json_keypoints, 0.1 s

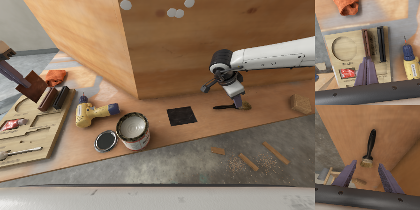R 487 -371 984, 8 -64 -77, 99 12 0, 66. L 504 582 1059, 0 0 -100, 21 -98 0, 0. Base. Head 0 51. Camera 146 0 1364, 62 0 -78, 0 -100 0
{"right": {"points": [477.3, -294.7, 1076.3, 443.7, -376.1, 984.1, 529.4, -365.9, 984.2]}, "left": {"points": [503.6, 582.3, 1178.8, 505.6, 572.2, 1058.8, 501.5, 591.9, 1058.7]}, "base": [0.0, 0.0, 0.000], "head": [0.000, 0.898]}

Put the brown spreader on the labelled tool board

{"right": {"points": [478.8, -289.6, 1049.5, 443.8, -371.3, 958.1, 529.6, -362.6, 958.1]}, "left": {"points": [484.8, 578.9, 1165.0, 499.4, 571.9, 1045.7, 495.3, 591.5, 1045.7]}, "base": [-0.1, 0.0, 0.000]}
